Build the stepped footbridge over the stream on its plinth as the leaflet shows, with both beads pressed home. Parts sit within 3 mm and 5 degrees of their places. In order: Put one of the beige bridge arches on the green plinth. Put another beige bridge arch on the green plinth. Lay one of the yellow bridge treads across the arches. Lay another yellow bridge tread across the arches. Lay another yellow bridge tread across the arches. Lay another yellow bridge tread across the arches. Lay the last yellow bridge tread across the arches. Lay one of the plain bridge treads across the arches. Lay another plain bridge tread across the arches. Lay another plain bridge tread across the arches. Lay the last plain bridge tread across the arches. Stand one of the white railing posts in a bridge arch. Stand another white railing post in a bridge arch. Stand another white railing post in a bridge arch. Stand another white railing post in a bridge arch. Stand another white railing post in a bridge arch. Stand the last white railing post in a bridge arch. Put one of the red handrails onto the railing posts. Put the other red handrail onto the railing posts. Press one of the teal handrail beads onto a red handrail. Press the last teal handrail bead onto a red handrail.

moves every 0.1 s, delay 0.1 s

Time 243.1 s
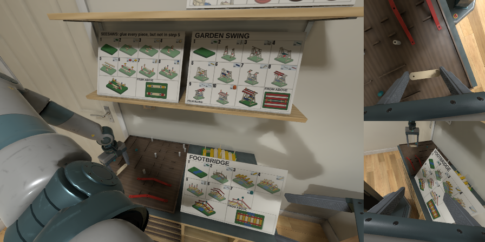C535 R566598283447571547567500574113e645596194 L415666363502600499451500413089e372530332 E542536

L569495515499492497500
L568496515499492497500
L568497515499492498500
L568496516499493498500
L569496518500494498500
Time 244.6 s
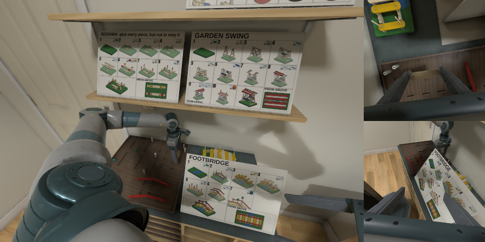C535 R566598283447571547567500574113e645596194 L497662386511599497477499403089e407577363 E542536

L566491521
L566491521
L566492518e567512516
L566493514
L562494506
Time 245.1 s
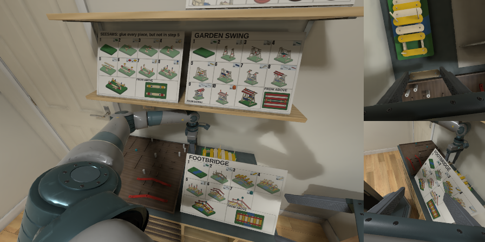C535 R566598283447571547567500574113e645596194 L526659395511599496478499403089e438586372 E542536

L557495500
L547497496
L538500495
L524506497501500502500
L512513498501500505500
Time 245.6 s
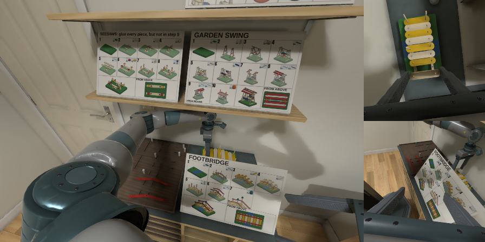C535 R566598282447571547567500574113e644595194 L544658394511599497478500403089e453588373 E542536

L503516499502500506500
L499516499502500506500
L498513499502500505500
L498510499501500504500
L499506499501500503500
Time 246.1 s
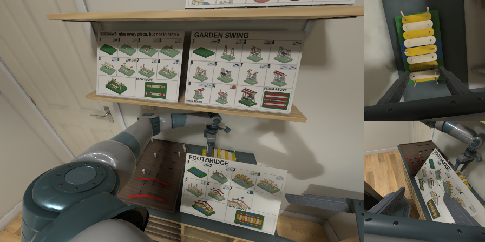C535 R566598282447571547567500574113e644595194 L546664394503600499478500403089e461590372 E542536

hold
hold
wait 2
L499501499500500501500
L498504500
L498506500
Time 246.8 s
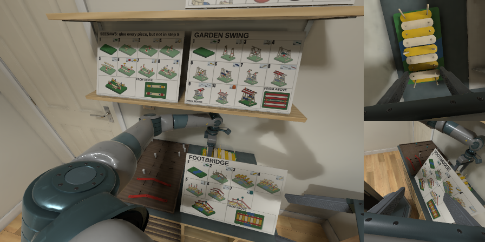C535 R566598282447571547567500574113e644595194 L546666394501600500478500403089e463591372 E542536

L498506500
L499504499
L499503499
hold
hold
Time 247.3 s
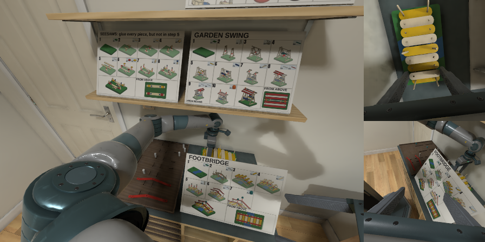C535 R566598282447571547567500574113e644595194 L545668395500600500478500403089e463592372 E542536

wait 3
L499500499
hold
L499501499
L500501500
L500502500
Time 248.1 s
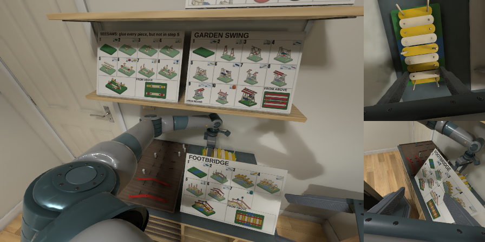C535 R566598282447571547567500574113e644595194 L545669395500600500478500403089e463592372 E542536

L499502499
L499502499
L499501499
L499501499
hold
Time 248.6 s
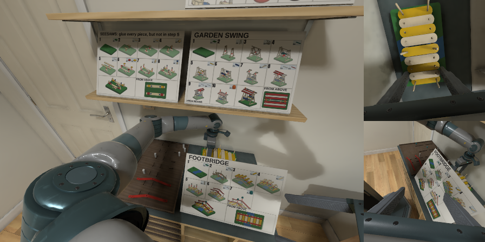C535 R566598282447571547567500574113e644595194 L545670395501600500478500403089e463592372 E542536

hold
hold
L499500499
L499502499
hold
hold
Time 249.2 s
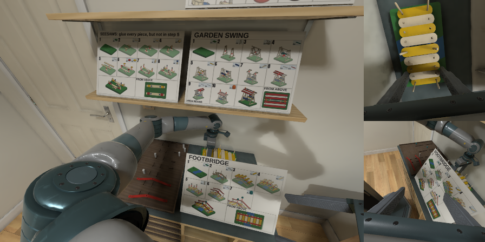C535 R566598282447571547567500574113e644595194 L545671395501600500478500403089e463593371 E542536

hold
L499500499499500500514
L499500499499500500510
L500499499
hold
